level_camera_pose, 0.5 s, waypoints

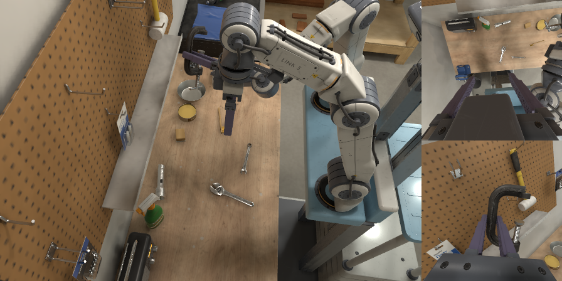R -46 659 727, -85 8 53, 50 49 72, 21. L 59 607 468, 0 100 0, 13 0 99, 80. Camera 1341, 2 84 55, 100 -2 0
R489665432415508553550549572021 L515652367500600500513500599080

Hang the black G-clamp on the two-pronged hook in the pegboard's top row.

R471636426401491511511503599000
